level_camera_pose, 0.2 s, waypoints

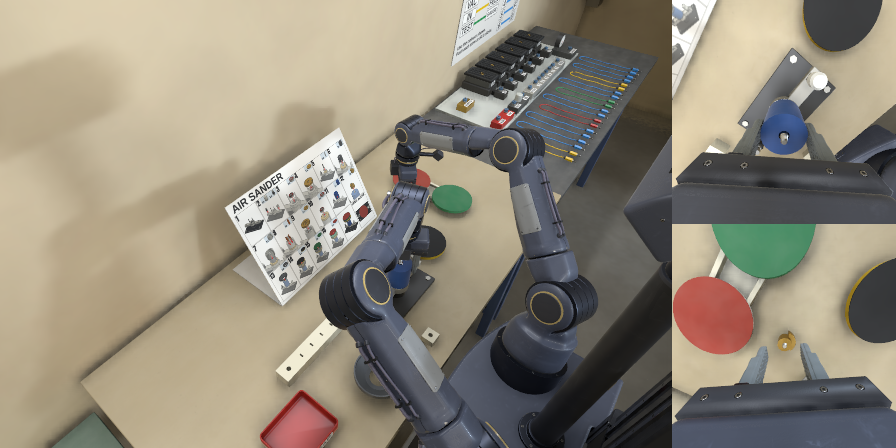R 198 907 1016, 0 100 0, 2 0 -100, 46. L 150 855 682, 0 100 0, 99 0 -11, 58. Base. Camera 969, -1 72 70, 100 1 0
R549727504500600500502500400046 L538714420500600500599500489058 B500500500

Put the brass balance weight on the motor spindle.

L538713421500600501599499512073
